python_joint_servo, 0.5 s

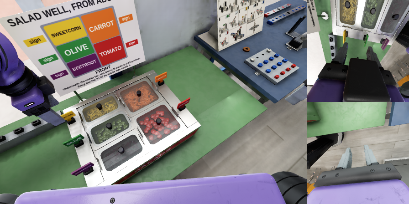R joints 122 102 84 118 30 156 -79, 338 -471 1063, 0 0 -100, 50 -87 0, 40. L joints 130 80 76 135 -21 -128 41, 335 268 1063, 0 -1 -100, -88 -48 0, 60. Torso joints 727. Base. Head -4 58. Camera 119 -5 1429, 53 -4 -85, -7 -100 0
right.servo_j([2.131, 1.787, 1.471, 2.066, 0.526, 2.718, -1.375])
right.gripper.move(0.040)
left.servo_j([2.262, 1.399, 1.326, 2.362, -0.372, -2.231, 0.716])
left.gripper.move(0.060)
torso.move(0.727)
base.move(0.000, 0.000, 0.000)
head.move(-0.071, 1.012)

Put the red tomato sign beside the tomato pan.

right.servo_j([2.129, 1.786, 1.476, 2.065, 0.522, 2.723, -1.379])
left.servo_j([2.153, 1.870, 1.535, 2.381, -0.022, -2.825, 0.771])
torso.move(0.726)
base.move(0.000, 0.000, -0.001)
head.move(-0.071, 1.010)
